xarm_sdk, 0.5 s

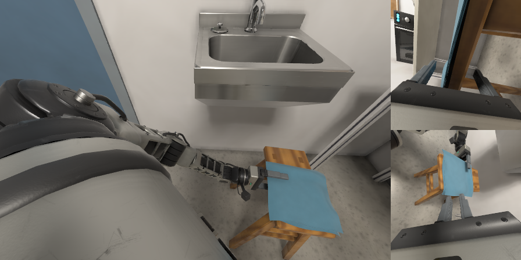R 452 -239 635, 15 76 -63, 45 51 73, 18. L 495 28 484, 62 -79 0, 0 0 -100, 90. Head 48 48. Camera 93 59 1057, 45 50 -74, 74 -67 0
right.set_servo_cartesian([451.6, -239.3, 634.8, 130.7, -15.3, 156.0])
right.set_gripper_position(139)
left.set_servo_cartesian([495.1, 27.7, 483.8, -89.9, -0.2, -142.0])
left.set_gripper_position(695)
head.move(48.0, 48.0)

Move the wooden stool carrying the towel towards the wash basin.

right.set_servo_cartesian([451.6, -239.3, 634.7, 130.7, -15.3, 156.0])
left.set_servo_cartesian([503.9, 16.5, 484.2, -90.0, -0.1, -141.9])
